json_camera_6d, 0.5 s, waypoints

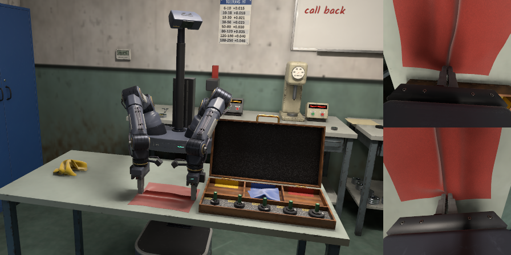R -226 280 1414, -3 97 24, -20 23 -95, 4. L 9 300 1368, -3 97 24, 20 -23 95, 2. Base. Camera 636, 3 -97 -24
{"right": {"position": [-0.226, 0.280, 1.414], "rotation": [0.979, 0.076, -0.187, -0.200, 0.231, -0.952], "gripper": 0.004}, "left": {"position": [0.009, 0.300, 1.368], "rotation": [-0.979, -0.082, 0.188, 0.202, -0.229, 0.952], "gripper": 0.002}, "base": [0.000, 0.000, 0.000]}

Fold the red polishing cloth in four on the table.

{"right": {"position": [-0.227, 0.244, 1.406], "rotation": [0.977, 0.082, -0.195, -0.209, 0.229, -0.951], "gripper": 0.000}, "left": {"position": [0.009, 0.265, 1.361], "rotation": [-0.978, -0.086, 0.191, 0.206, -0.234, 0.950], "gripper": 0.000}, "base": [0.000, 0.000, 0.000]}
